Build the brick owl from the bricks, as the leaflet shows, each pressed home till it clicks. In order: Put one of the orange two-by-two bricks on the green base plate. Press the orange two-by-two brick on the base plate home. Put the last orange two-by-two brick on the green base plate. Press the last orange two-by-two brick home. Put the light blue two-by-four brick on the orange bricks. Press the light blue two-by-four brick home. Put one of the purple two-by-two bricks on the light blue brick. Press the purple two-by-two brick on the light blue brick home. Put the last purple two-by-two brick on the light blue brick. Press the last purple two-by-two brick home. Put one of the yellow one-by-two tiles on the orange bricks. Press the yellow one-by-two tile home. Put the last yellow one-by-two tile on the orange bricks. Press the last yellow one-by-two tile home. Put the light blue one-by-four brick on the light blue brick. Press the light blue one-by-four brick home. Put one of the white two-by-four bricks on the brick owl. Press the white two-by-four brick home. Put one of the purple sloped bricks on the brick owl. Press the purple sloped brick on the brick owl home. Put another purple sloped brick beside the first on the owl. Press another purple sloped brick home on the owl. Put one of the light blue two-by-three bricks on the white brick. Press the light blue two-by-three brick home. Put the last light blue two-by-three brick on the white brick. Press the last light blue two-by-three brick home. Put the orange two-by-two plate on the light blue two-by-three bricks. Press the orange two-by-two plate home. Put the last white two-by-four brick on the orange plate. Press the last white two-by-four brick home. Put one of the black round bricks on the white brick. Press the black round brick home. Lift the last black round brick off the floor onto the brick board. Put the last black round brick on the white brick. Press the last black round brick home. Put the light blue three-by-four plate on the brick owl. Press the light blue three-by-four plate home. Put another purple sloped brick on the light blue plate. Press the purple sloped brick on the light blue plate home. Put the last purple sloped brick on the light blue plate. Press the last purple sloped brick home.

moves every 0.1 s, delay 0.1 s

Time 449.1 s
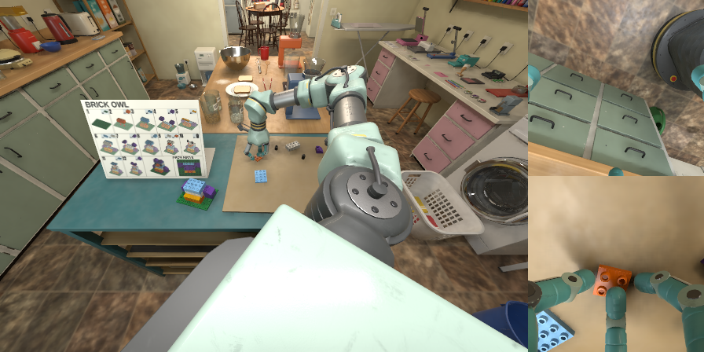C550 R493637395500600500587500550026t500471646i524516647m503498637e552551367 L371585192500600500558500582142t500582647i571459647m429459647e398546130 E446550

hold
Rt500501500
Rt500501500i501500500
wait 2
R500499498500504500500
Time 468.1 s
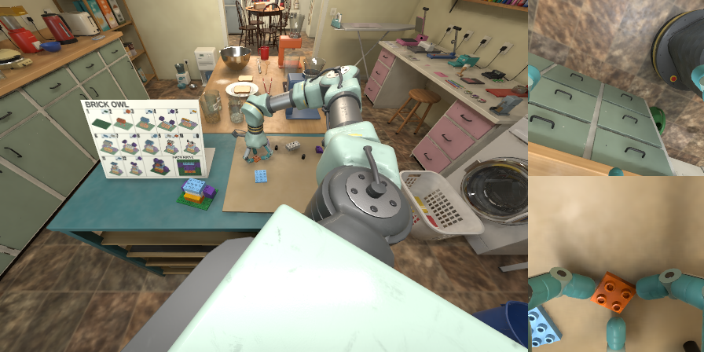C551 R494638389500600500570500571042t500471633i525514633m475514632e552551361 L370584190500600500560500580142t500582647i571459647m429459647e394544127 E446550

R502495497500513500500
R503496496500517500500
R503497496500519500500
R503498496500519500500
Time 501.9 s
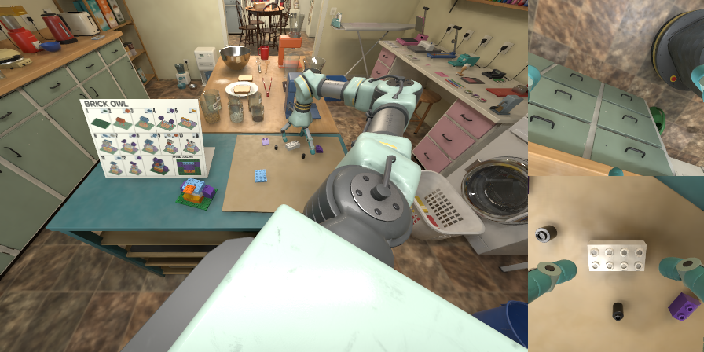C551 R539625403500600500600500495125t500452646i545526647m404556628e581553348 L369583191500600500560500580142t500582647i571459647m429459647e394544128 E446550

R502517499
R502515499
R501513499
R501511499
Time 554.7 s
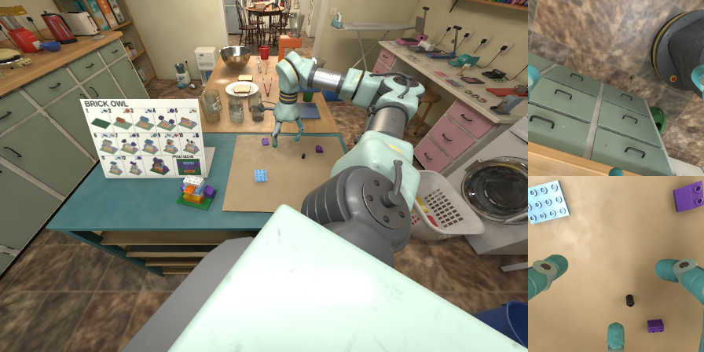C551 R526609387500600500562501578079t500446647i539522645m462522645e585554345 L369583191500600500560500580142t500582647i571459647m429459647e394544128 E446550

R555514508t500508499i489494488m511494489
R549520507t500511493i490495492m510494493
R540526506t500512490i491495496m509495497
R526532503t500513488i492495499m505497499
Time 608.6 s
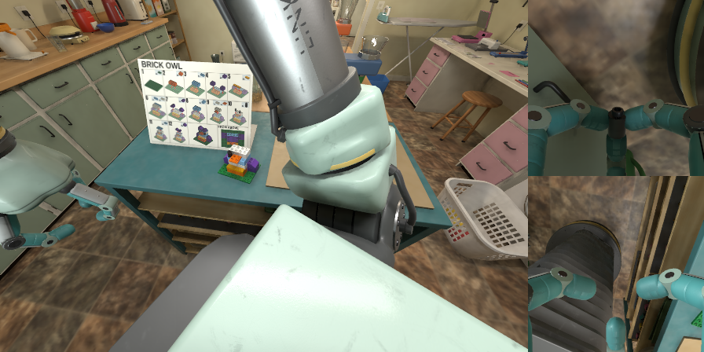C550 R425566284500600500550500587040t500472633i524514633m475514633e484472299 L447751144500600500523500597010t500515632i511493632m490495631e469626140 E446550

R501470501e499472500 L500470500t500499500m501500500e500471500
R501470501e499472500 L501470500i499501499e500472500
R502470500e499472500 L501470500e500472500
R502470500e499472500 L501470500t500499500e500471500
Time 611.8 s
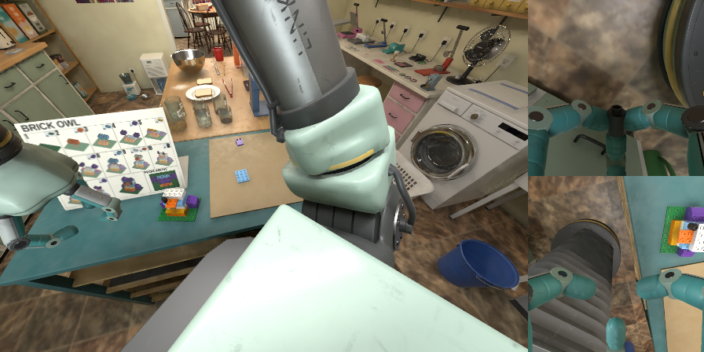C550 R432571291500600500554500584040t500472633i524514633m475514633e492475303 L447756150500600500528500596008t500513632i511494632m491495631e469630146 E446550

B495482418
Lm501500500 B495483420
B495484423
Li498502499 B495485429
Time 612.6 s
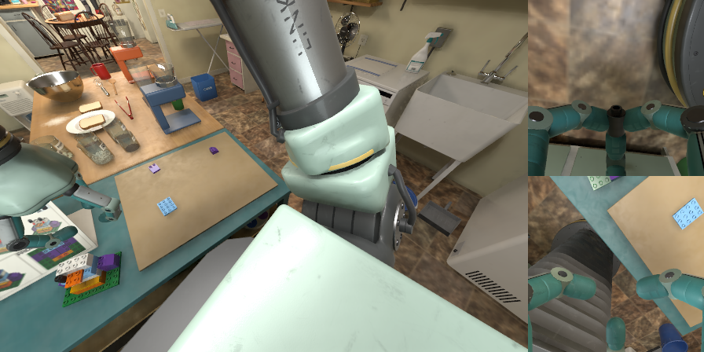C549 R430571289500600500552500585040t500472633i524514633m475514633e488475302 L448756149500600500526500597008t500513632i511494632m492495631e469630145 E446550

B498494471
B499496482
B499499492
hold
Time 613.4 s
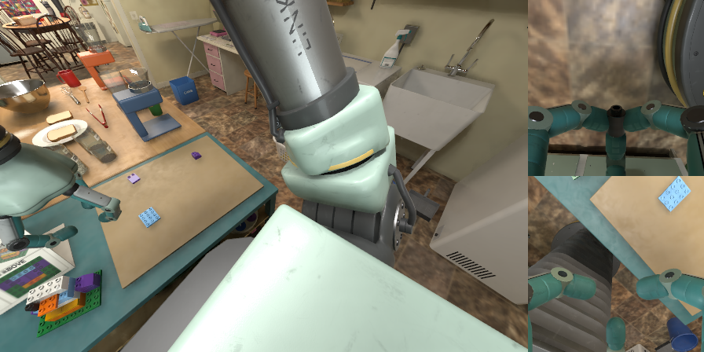C550 R426566287500600500549500587040t500472633i524514633m475514633e484471303 L449752148500600500522500598008t500513632i511494632m492495631e471626145 E446550

R506499506500501500500e502501509 L491491506500497500500
R509499512500502500500e506503519 L480484512500494500500
R514499520500504500500e511504529 L467474520500491500500
R518499528500505500500e516505536 L459468525500489500500
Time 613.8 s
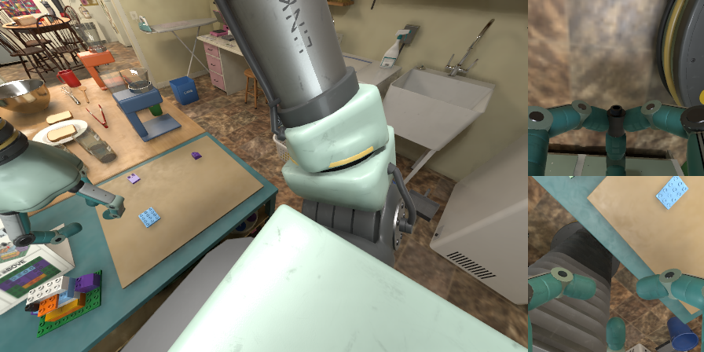C550 R427567290500600501551500586040t500472633i524514633m475514633e486472307 L444748151501600501517499598008t500513632i511494632m492495631e471625143 E446550

R523499536500506500500e522507543 L453463529500487500500
R527499542500507500500e527510549 L450461531500486501500
R529499546500508500500e532513553 L449461531499486501500e474493490
R531498548500508500500e535517554 L449460531499486500500e461490487
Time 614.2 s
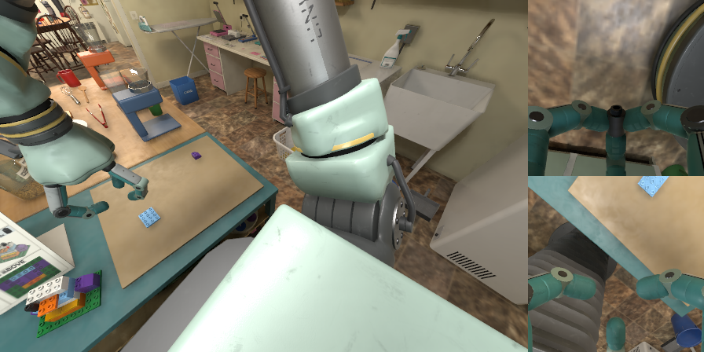C550 R435566302500600500557500582040t500472633i524514633m475514633e494474322 L429737160500600500503500600008t500513632i511494632m492495631e467622139 E446550

R531499549500508500500e537520553 L451457530500485500500e451484483
R531499549500509500500e539523551 L455452528500483500500e449480481
R531499548500509500500e540526548 L463446525500481500500e452474478
R531499548500509500500e540529546 L470441522500480500500e456470477
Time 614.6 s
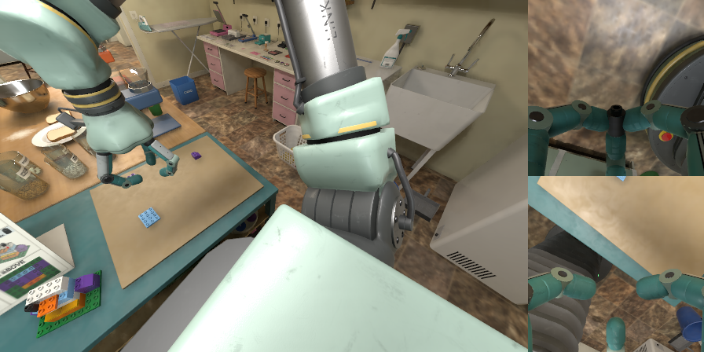C550 R444566317500600500564501577040t500472633i524514633m475514633e506481338 L414723168500600500486500599007t500513632i511494632m492495631e453617133 E446550

R532500548500508500500e541532542 L475437520500479500500
R532501548500508500500e541534539 L477435519500479500500e466471482
R534503547500508500500e542536536 L477435519501478500500
R536504545501508500500e543537533 L477435519501478499500
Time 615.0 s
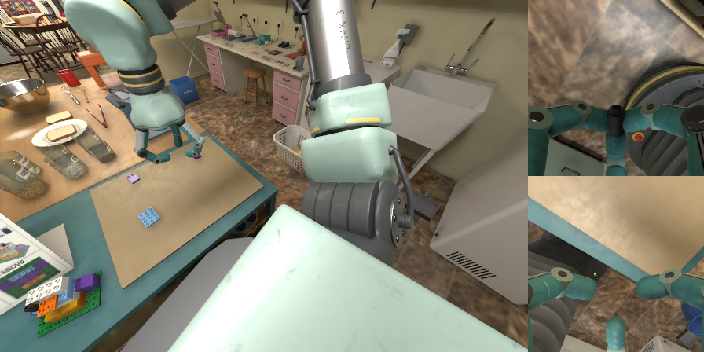C550 R453567332499600499571501571040t500472633i524514633m475514633e520491351 L406703175499600500464500593007t500513632i511494632m492495631e442607127 E446550

R538504543501508500500e544539529 L477435519501478499500e467474491
R539505542501508499500e543540525 L477434519500479499500e462471493
R539505541500508499500e543540521 L478433518500480500500
R540505541500508499500e542539517 L479433517500481500500e459465496
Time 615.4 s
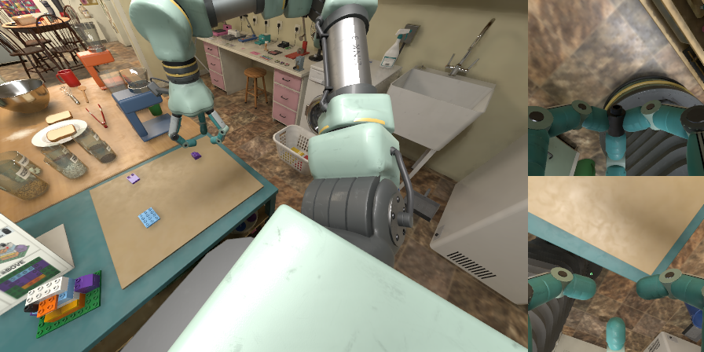C550 R465568345500600499576501564040t500472633i524514633m475514633e534503359 L398683181500600500443500582007t500513632i511494632m492495631e432599124 E446550

R540506541500508500500 L483432514500483500500
R541506540501508500500e542536509 L485431511500485500500
R541507540501508500500 L488430508500487499500
R541507540500508500500e537535504 L489428507500488499500
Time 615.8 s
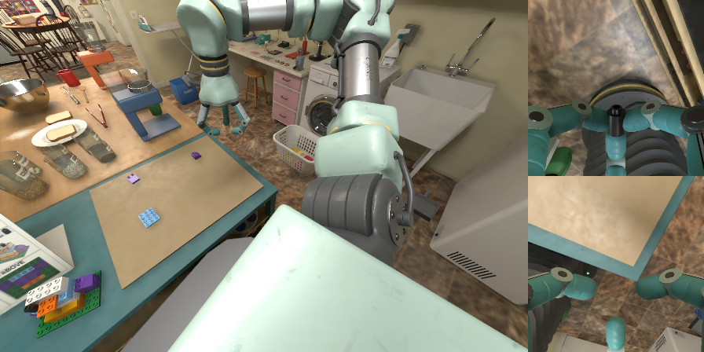C550 R477571358499600499582501558040t500472633i524514633m475514633e548515363 L393662185500600500429500571007t500513632i511494632m492495631e421587122 E446550

R540507540500507499500 L488428506500488500500
R539507538500507499500e530532501 L488428506500488500500
R535506534501506499500 L488430509500488500500
R530504528501506500500 L489433513500489499500
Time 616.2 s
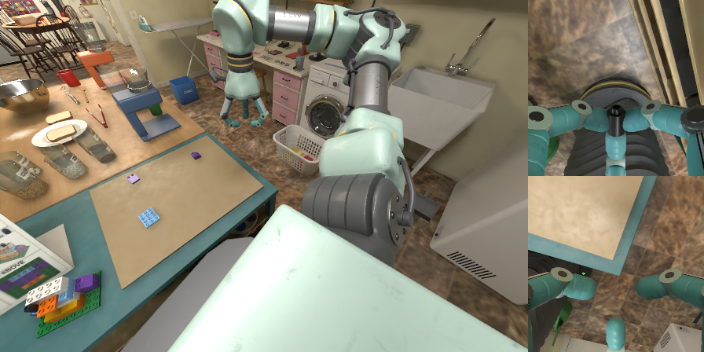C550 R489573371499600499586501551040t500472633i524514633m475514633e558525363 L389640187499600500421500561007t500513632i511494632m492495631e413575121 E446550

R523503520 L490444519500490499500
R516501514500503500500 L493456523500492499500
R512500510 L494466527500493500500
R508499507500502499500 L494470531500493500500
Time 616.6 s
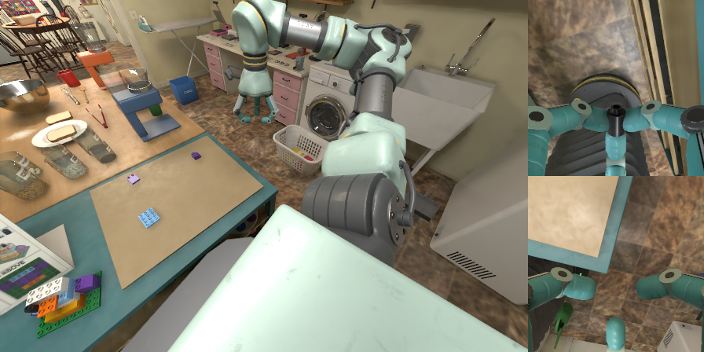C550 R495574376499600499588501548040t500472633i524514633m475514633e563529362 L386624194500600500415500553007t500513632i511494632m492495631e405572126 E446550

R506499504 L493468537500493500500
L493465542500492500500
L495463549500491500500
L499465554501490500500e458495559
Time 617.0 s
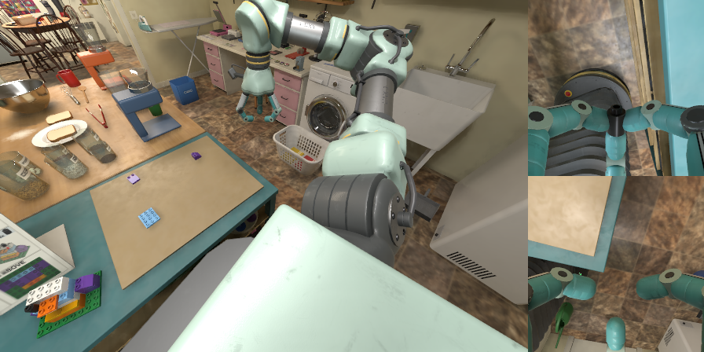C550 R496575378500600499588500547040t500472633i524514633m475514633e563530362 L384615206500600500411501545007t500513632i511494632m492495631e395575140 E446550

L507474560501490500500e460492563
L515484563500490501500e464491565
L522492565500491501500e469493569
L526497566500491501500e474492572
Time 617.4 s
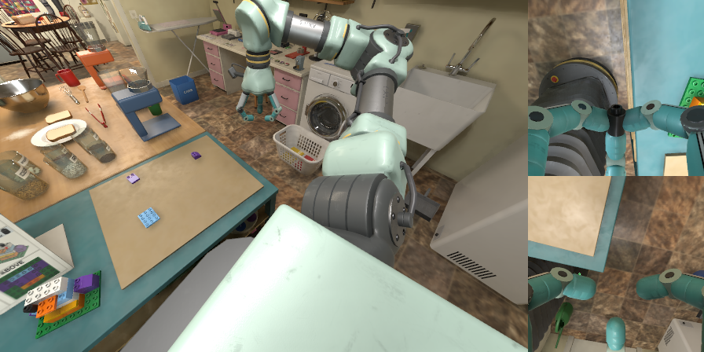C550 R496574378500600500588500547040t500472633i524514633m475514633e564529362 L387608225500600500406500535007t500513632i511494632m492495631e383572160 E446550

L527499567501491500500e478492573
L527500567501491500500e482489574
L527500566501490500500e487487574
L527500566500490500500e492484573
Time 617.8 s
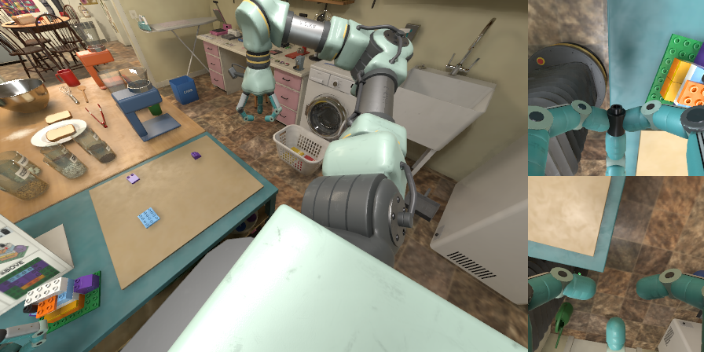C550 R496574377500600499588500547040t500472633i524514633m475514633e564530362 L395608247500600500403500526007t500513632i511494632m492495631e376569182 E446550

L526499565501490500500e497482572
L526500565501491500500
L526500565501491500500
L526501565501491500500e512493570
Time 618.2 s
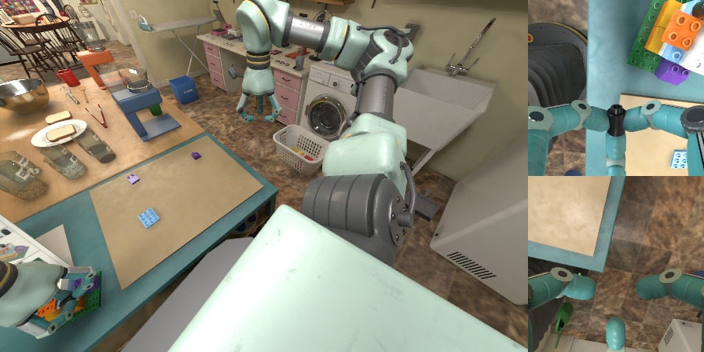C550 R496575377500600499588500547040t500472633i524514633m475514633e564530361 L403609268500600500401500516007t500513632i511494632m492495631e376565205 E446550

L525504565501490500500
L523507561501490500500
L517506544
L510504524501496500500
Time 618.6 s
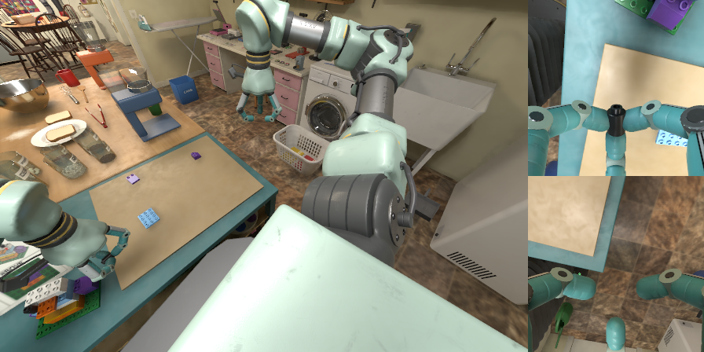C550 R496574377500600499588500547040t500472633i524514633m475514633e564530361 L410611287500600500400500505007t500513632i511494632m492495631e381565224 E446550

hold
hold
hold
hold
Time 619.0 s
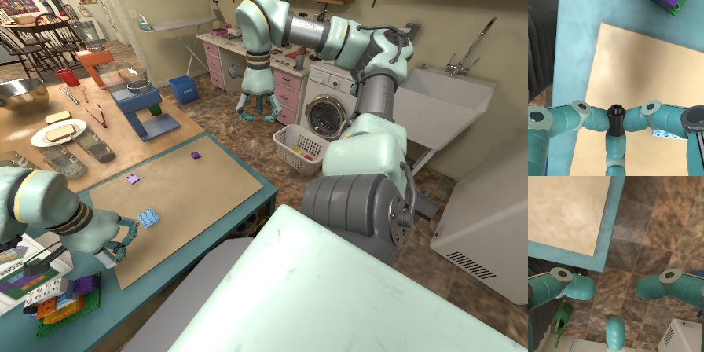C550 R496576376500600499588500547040t500472633i524514633m475514633e563531360 L411613288500600500400500503007t500513632i511494632m492495631e382567224 E446550

hold
hold
R500499498
R500498497 L500498497
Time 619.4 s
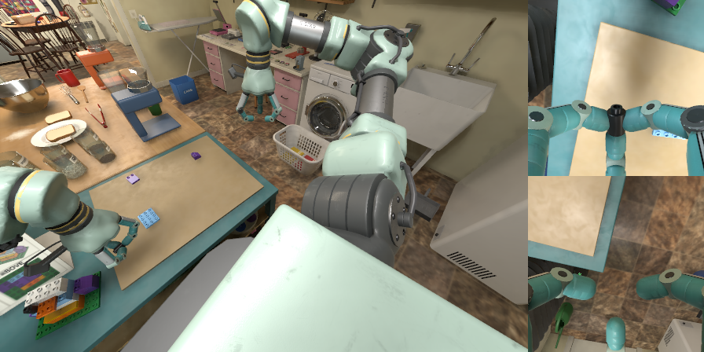C550 R496574377500600499588500547040t500472633i524514633m475514633e564529361 L411611289500600500400500504007t500513632i511494632m492495631e382565226 E446550

hold
hold
hold
hold
L507506519500496500500
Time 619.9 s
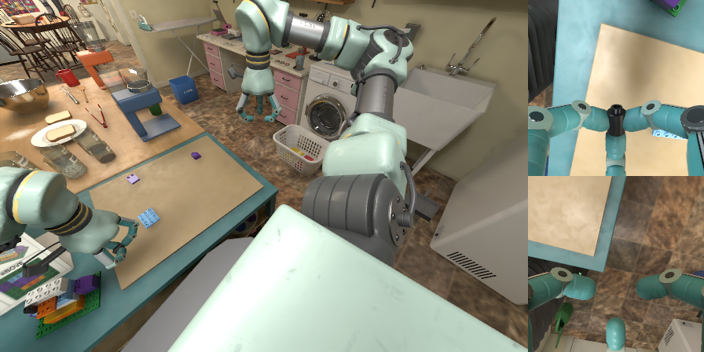C550 R496574377500600499588500547040t500472633i524514633m475514633e564529361 L411611289500600500400500504007t500513632i511494632m492495631e382565226 E446550

L513514538500493500500e518499537
L519520555500490500500
L521521561500489501500
L522522562500488500500e538502556
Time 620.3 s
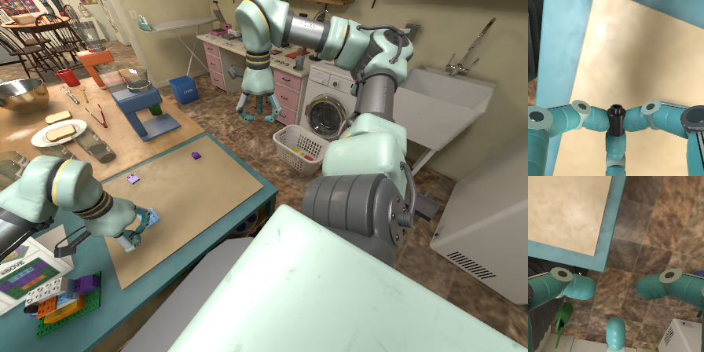C550 R496574377500600499588500547040t500472633i524514633m475514633e564529362 L415616303500600500400500495007t500513632i511494632m492495631e389566239 E446550

L522522562500488500500
L521524559501489500500
L519526554501490501500
L515530542501493501500e543508537
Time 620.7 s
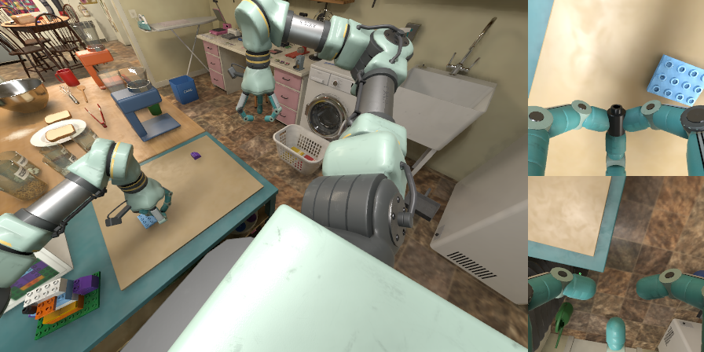C550 R495576375500600499588500547040t500472633i524514633m475514633e563531360 L421626321500600499402500483007t500513632i511494632m492495631e402569253 E446550

L510531530
L506523516
hold
L501504501
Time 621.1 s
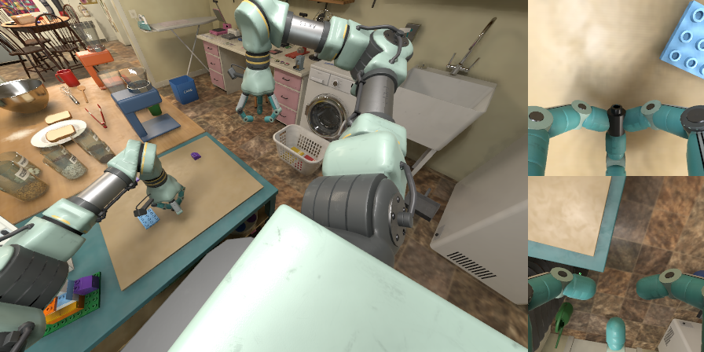C550 R495577375500600499588500547040t500472633i524514633m475514633e563531360 L424635328500600499402500479007t500513632i511494632m492495631e410572259 E446550

hold
L500499499t500499500i498503498m500499500
hold
hold
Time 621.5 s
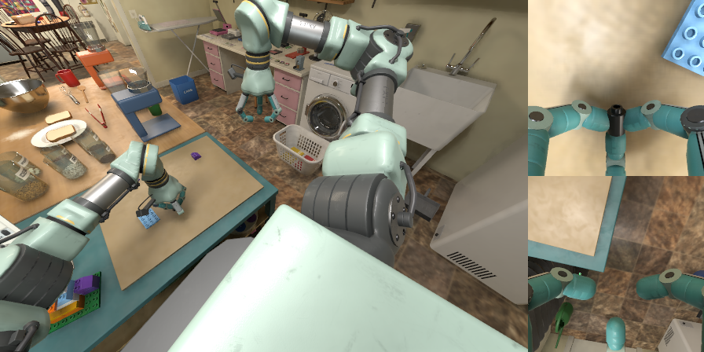C550 R495577375500600499588500547040t500472633i524514633m475514633e563531360 L424635329500600500402500479008t500513632i511494632m492495631e411572260 E446550

Li498502499m500501500
L500499498
L500501498
L501504498
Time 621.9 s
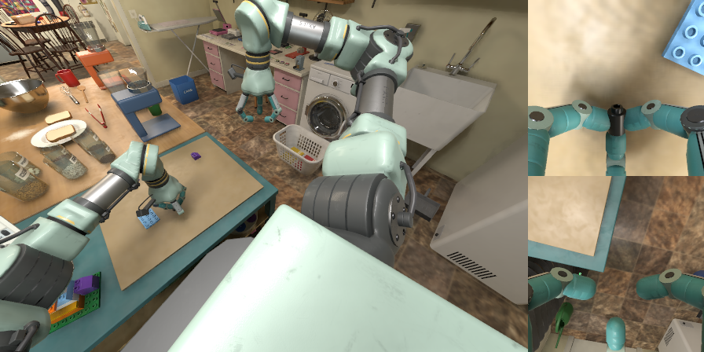C550 R495577375500600499588500547040t500472633i524514633m475514633e563531360 L424635329500600500402500479008t500513633i511494633m491495632e411572259 E446550

L501506498
L501507498
L501506498
L500505498
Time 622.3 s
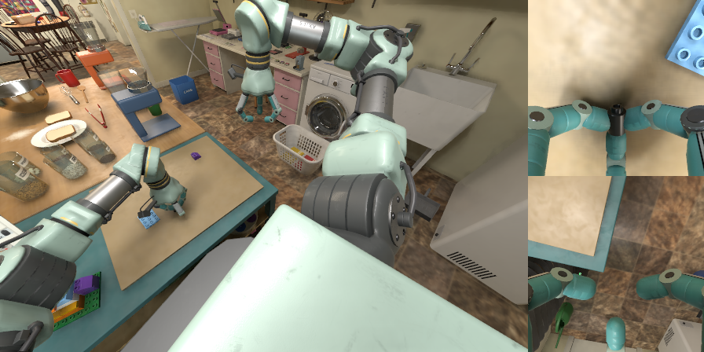C550 R495577375500600499588500547040t500472633i524514633m475514633e563531360 L424638329500600500402500479008t500513633i511494633m491495632e411574259 E446550

hold
hold
hold
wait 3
L501498498
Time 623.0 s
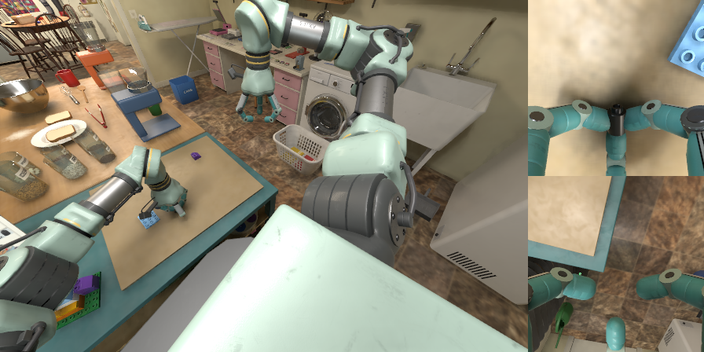C550 R495577375500600499588500547040t500472633i524514633m475514633e563531360 L424639329500600500402500479008t500513633i511494633m491495632e411574259 E446550

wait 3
L500498498i499501499
Lt500499500
Lt500501500i501500500m499500500
Lt500502500i502499500m498499500
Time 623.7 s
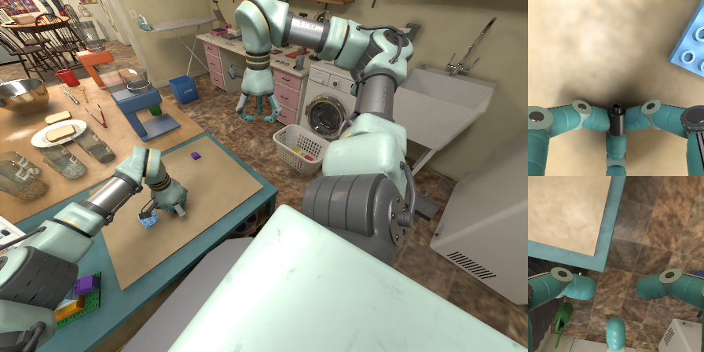C550 R495577375500600499588500547040t500472633i524514633m475514633e563531360 L424639329500600500402500479008t500514633i511494633m491495632e411574259 E446550

Lt500504500i503498500m497498500
Lt500505500i504498500m496497500
Lt500506500i506497500m492495501
Li505497500
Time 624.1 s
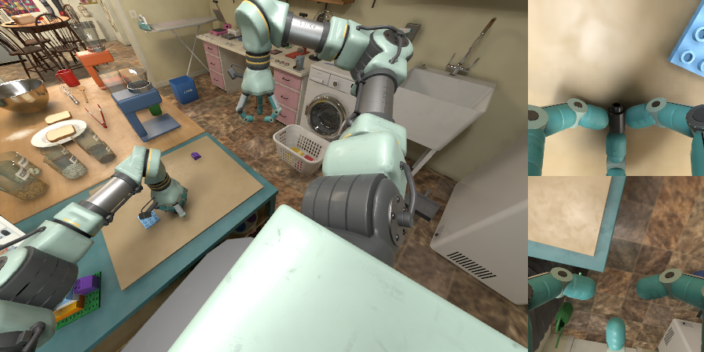C550 R495577375500600499588500547040t500472633i524514633m475514633e563531360 L424639329500600500402500479019t500519633i515491633m487492632e411574259 E446550

hold
hold
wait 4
L501492498
L500485497
